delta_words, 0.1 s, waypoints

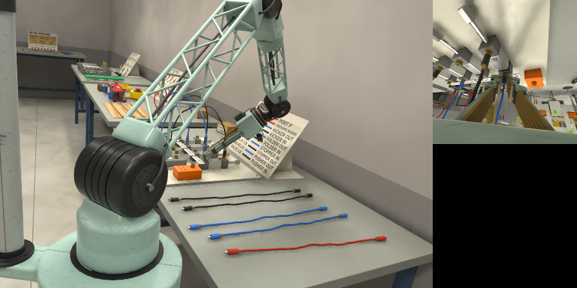R 31 446 1358, -70 71 5, -7 0 -100, 14. Base. Camera 534, 4 29 96, 99 -13 0

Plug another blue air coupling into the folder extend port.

R right 1 tipaway 0 open 11 B500500500
